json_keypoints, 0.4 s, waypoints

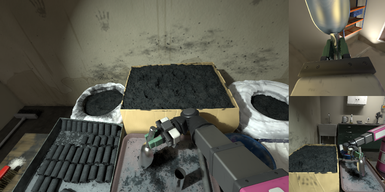R 467 350 218, -51 85 -8, -86 -52 0, 21. Camera 198 296 698, 72 14 -68, 10 -99 -10
{"arm": {"points": [528.9, 247.0, 227.5, 484.8, 360.1, 218.1, 449.8, 339.0, 218.1]}}

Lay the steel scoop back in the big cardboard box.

{"arm": {"points": [573.9, 291.7, 372.0, 508.9, 374.8, 314.0, 494.1, 360.8, 314.1]}}
